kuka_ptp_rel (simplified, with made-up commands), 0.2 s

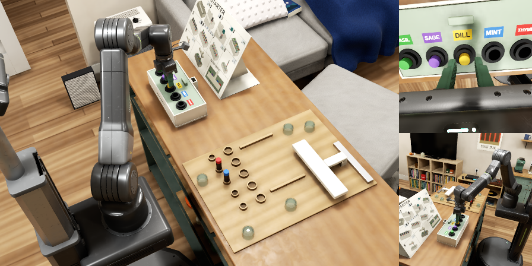R joints -59 53 67 0 60 60, 425 482 121, 0 0 -100, -1 -100 0, 30. Torso joints 506. Base. Camera 7 -916 1432, 23 62 -75, 90 -43 -8

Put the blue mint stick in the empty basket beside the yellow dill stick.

PTP_REL {A1 1.70, A2 -4.18, A3 4.80, A4 -0.01, A5 -0.60, A6 -1.72}
